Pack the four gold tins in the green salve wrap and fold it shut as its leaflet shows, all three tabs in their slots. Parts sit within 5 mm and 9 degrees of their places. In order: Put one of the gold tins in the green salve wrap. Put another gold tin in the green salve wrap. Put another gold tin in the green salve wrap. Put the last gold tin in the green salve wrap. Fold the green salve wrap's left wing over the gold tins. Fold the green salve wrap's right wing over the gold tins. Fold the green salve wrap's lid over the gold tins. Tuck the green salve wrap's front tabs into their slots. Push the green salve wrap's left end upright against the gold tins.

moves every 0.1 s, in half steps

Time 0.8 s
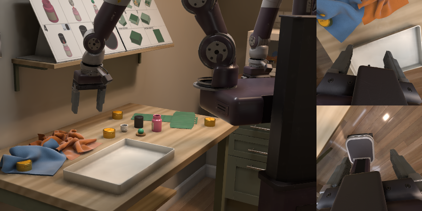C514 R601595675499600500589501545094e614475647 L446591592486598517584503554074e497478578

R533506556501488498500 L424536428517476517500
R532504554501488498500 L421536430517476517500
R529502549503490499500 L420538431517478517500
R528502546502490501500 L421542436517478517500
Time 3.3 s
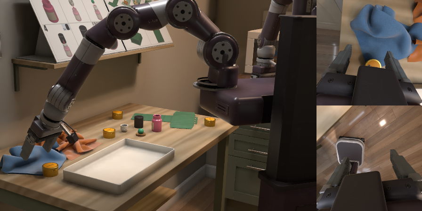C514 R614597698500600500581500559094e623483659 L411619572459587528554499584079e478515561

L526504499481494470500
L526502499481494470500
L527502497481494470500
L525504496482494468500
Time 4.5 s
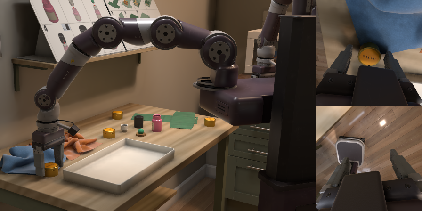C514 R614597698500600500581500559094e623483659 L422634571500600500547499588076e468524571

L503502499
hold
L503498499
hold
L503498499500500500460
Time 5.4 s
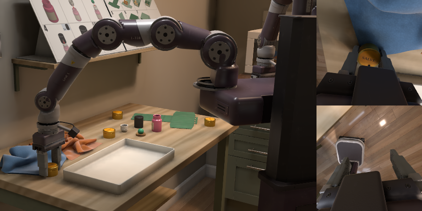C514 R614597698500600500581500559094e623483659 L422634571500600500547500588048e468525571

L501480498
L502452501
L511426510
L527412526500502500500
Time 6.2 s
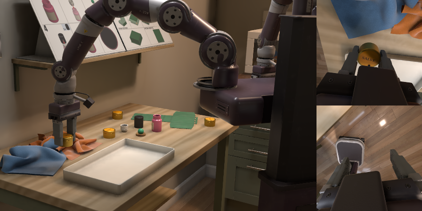C514 R614597698500600500581500559094e623483659 L434613586499600500552501585048e476501580

L570488584501512498500
L571488587501512498500
R503498499 L571488587501512498500
L574488585503512499500
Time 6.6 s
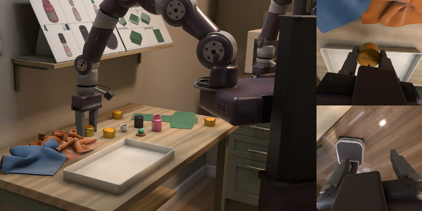C514 R614597698500600500581500559094e623483659 L448611604499600499559501580048e483494593

L575490582503512499500
L578492579501512498500
L582494574501512498500
L586498569501512498500
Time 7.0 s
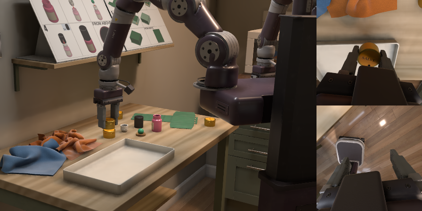C514 R614597698500600500581500559094e623483659 L464610621499600499566501575048e492490604

L588498569503512499500
L590500570503512499500
L590500568501512498500
L591500566501512498500
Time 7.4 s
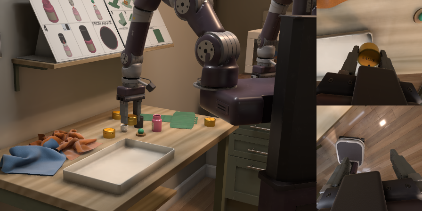C514 R614597698500600500581500559094e623483659 L483610636499600500573501569048e503489616

L589502566501512498500
L591504566503510499500
L591504566503510499500
L589500566501512498500
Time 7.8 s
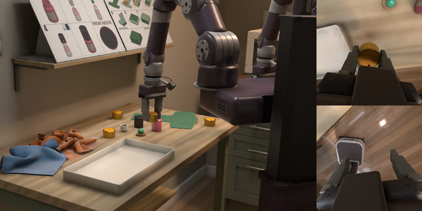C514 R614597698500600500581500559094e623483659 L502611651499600500578501563048e516490626

L589500566501512498500
L590502564501512498500
L590504564503512499500
L592508562503512499500
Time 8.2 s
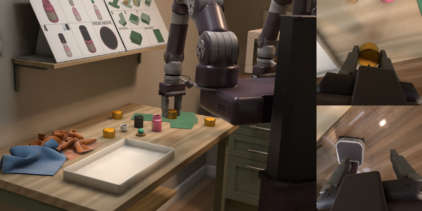C514 R614597698500600500581500559094e623483659 L521611665499600500583501556048e530492633

L593508561501512498500
L595508561501512498500
L595510561501512498500
L594512559501512498500
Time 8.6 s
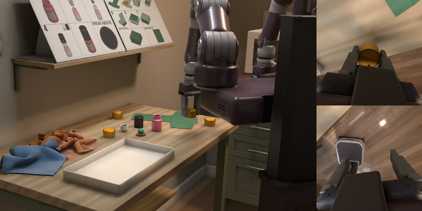C514 R614597698500600500581500559094e623482659 L538613677499600499587501549048e543498640

L589512559503512499500
L587512559503512499500
L584512555503510499500
L578510549501510498500
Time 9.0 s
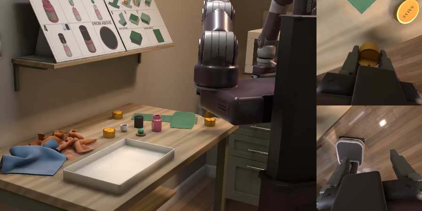C514 R614597698500600500581500559094e623482659 L557616689499600500591501541048e555507644

L568508543501508498500
L559506538503508499500
L540502525503506499500
L518500509
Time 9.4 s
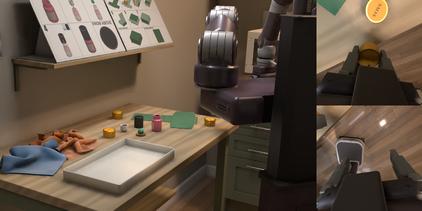C514 R614597698500600500581500559094e623482659 L572618699499600500594501535048e562516646

hold
L499498497
hold
B502498503
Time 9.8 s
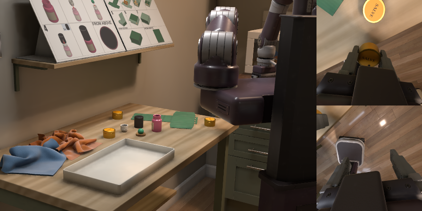C514 R614597698500600500581500559094e623482659 L572618699500600500594500535048e562516646

B507491511
B514482522
B522474533
B528467542
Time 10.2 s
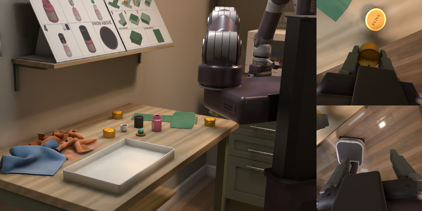C514 R610597706500600500577500564094e622483669 L569618705500600500591500541048e562517652

B534461550
B538456557
B542453562
B544451565
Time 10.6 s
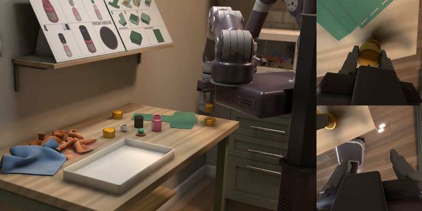C514 R599597729500600500565500576094e617483693 L558618721500600500583500556048e560517667

B544451565
B543451564
B541454561
B537458555
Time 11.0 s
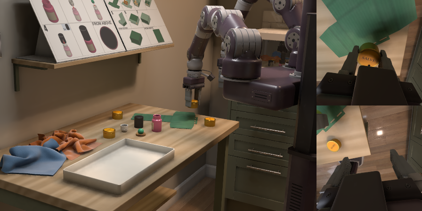C514 R582597752500600500550500587094e606483720 L543618736500600500571500570048e555516683

B532463548
B526470539
B519477529
B512485518
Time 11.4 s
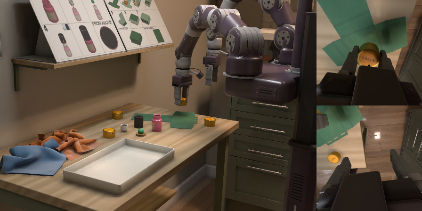C514 R568597765500600500539500592094e596482735 L532618744500600500562500579048e550516693

B505494508
hold
hold
hold
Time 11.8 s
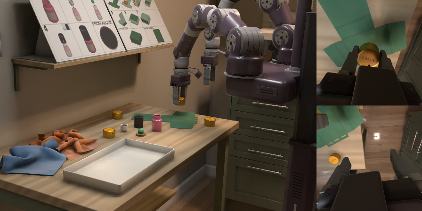C514 R567597766500600500537500593094e595482737 L531618744500600500561500579048e550516694

hold
hold
hold
hold
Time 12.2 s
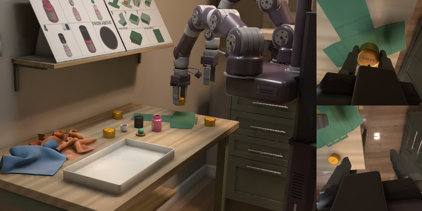C514 R567597766500600500537500593094e595483737 L531618745500600500561500579048e550516694

hold
L498526495
L494552494
L496558494
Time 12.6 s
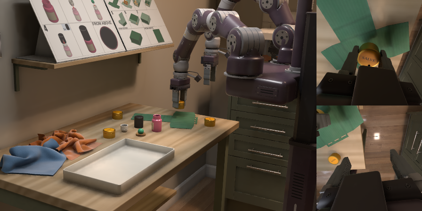C514 R567597766500600500537500593094e595483737 L530624744500600499561500579048e549521695

L499550496
L501538496
L501526498
L501512498
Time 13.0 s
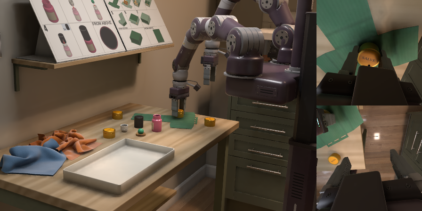C514 R567597766500600500537500593094e595482737 L530633744500600500561500579048e549529696

hold
hold
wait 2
L499498496
L500498494
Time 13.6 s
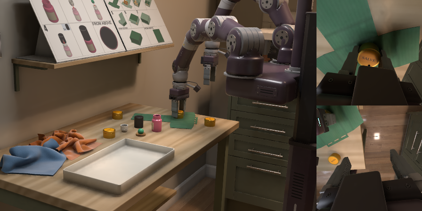C514 R567597766500600500537500593094e595482737 L530633744500600500561500579048e549529696

hold
hold
L501498498500500500514
L501498498500500500513
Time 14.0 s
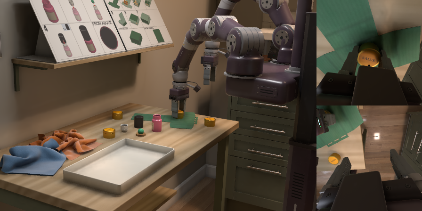C514 R567597766500600500537500593094e595482737 L530634744500600500561500579048e549529696

hold
hold
L499494496
L497474497
L489450494502498501500
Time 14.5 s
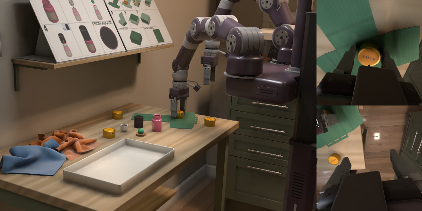C514 R567597766500600500537500593094e595483737 L529631744500600500561500579061e549527695

L462446489506496508500
L429456484510496519500
L407472480515494524500
L395482480517492525500
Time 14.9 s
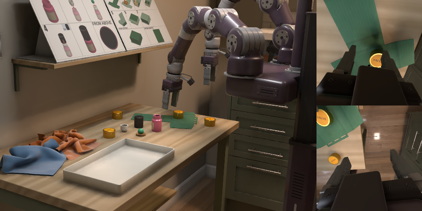C514 R567597766500600500537500593094e595483737 L516622741488599507558501581061e544517692

L393488479518492528500
L393490479517492529500
L391490478517492529500
L388490480518492528500
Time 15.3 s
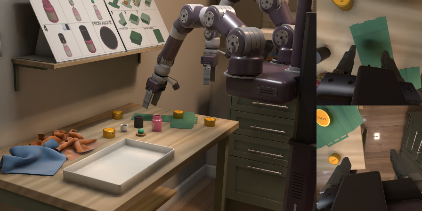C514 R567597766500600500537500593094e595482737 L496621737471594517554501584061e537516686

L393490479518492528500
L397490479516492527500
L409488481515494522500
L423492483512496519500
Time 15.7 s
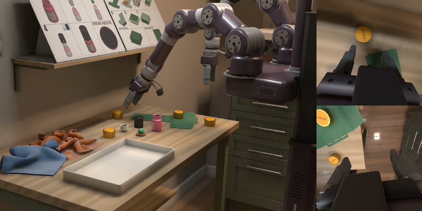C514 R567597766500600500537500593094e595482737 L471619733452584527548500587061e530522679

L453494490508496513500
hold
hold
hold
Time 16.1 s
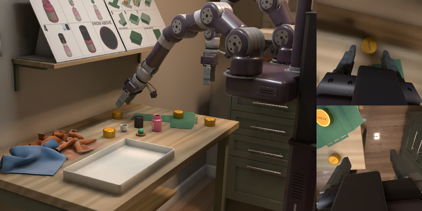C514 R567597766500600500537500593094e595482737 L465618732447580529547499588061e530525677

L501498498
L499500497500500500515
L493518502
L487540508
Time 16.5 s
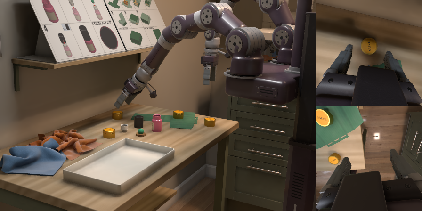C514 R567597766500600500537500593094e595482737 L464619732447580529547500588076e529527677

L482546509
L483542507
L487534506
L489526507
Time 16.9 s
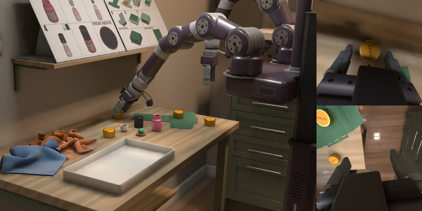C514 R566597766500600500537500593094e595482737 L460630734447580528547500588076e526537679

L495514502
L500504500
hold
hold
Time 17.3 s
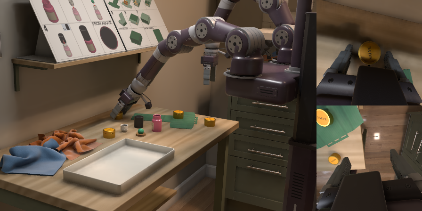C514 R567597766500600500537500593094e595482737 L459632735447580528547500588076e526540679

hold
hold
L501498496499500502460
L501498496499500502460
L503498497500500500460
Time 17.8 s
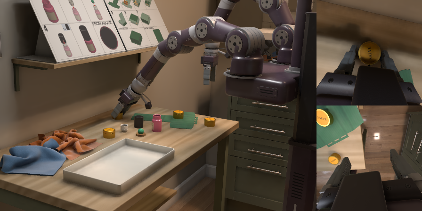C514 R567597766500600500537500593094e595482737 L459632735447580528547500588058e526541679

L503498497500500500490
L508488496500500500490
L518468491500500500490
L538452490502502501500
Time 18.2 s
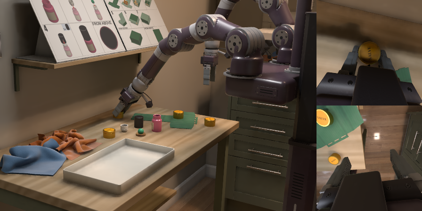C514 R566597766500600500537500593094e595482737 L460630735447580528547500588048e527537679

L567454492
L587464499498504499500
L597476507498506499500
L604486511499506497500
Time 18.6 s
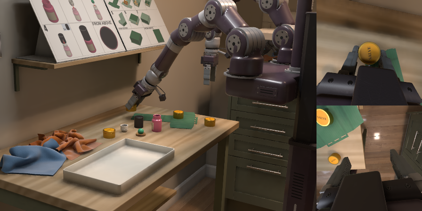C514 R567597766500600500537500593094e595482737 L478621735447579530550500587048e538527676

L608488513501506498500
Re499504502 L609486511500506500500e559474500
L605488508500506500500
L603492509500506500500
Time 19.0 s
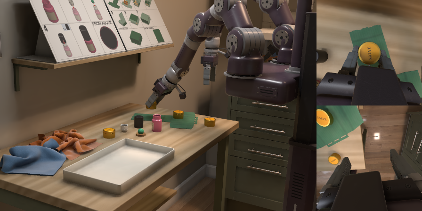C514 R567597766500600500537500593094e595483737 L500619737448579533554500584048e551522675

L602496513499506497500
L599498514499506497500
L600498512500506500500
L598500511500506500500
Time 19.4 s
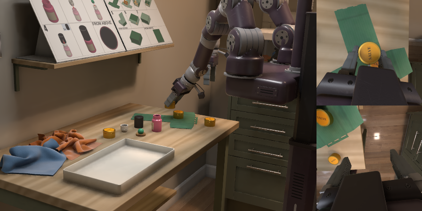C514 R567597766500600500537500593094e595483737 L522618740450579535557500582048e563521675

L591508507501506498500
L583514506
L570514506500504500500
L550510503
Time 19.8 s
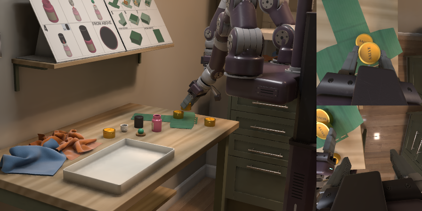C514 R567597766500600500537500593094e595483737 L540621742451579536560500580048e572522676

L525502500
hold
hold
hold
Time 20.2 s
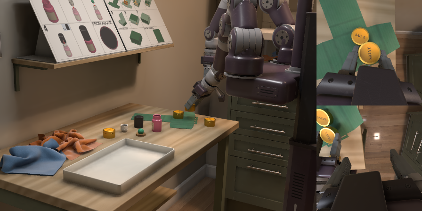C514 R567597766500600500537500593094e595483737 L543621742452580536560500580048e574523676

hold
L500516500
L500534500
L501534498
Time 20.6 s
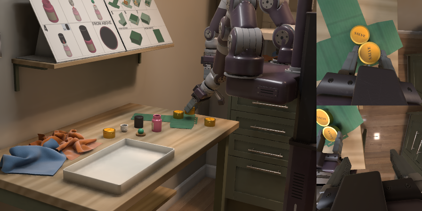C514 R567597766500600500537500593094e595483737 L543626743451580536560501580048e574526677

L499528497
L499522496
L501514498
L501506496
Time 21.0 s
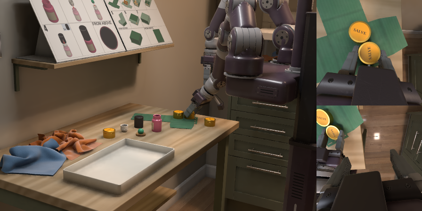C514 R567597766500600500537500593094e595483737 L542631743452580536560500580048e574531678

L501500498
hold
hold
L501498496500500500515
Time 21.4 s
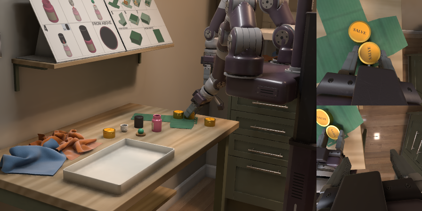C514 R567597766500600500537500593094e595483737 L542631743452580536560500580049e574531678

L501498498500500500513
hold
hold
L501494496
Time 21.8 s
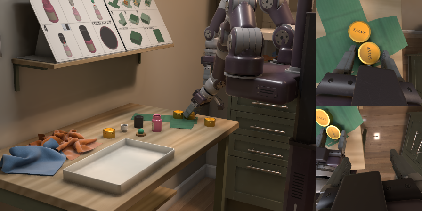C514 R567597766500600500537500593094e595483737 L542631743452580536560500580061e574531678

L501472496
L498446495
L486428485498500495500
L472426471493500489500
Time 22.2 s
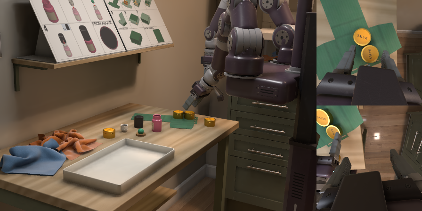C514 R567597766500600500537500593094e595483737 L542621742453581536560500580061e573522676

L453446454485498482500
Re501500498 L437468437480496474500e437416511
L428478428478496471500
L425478425478496471500
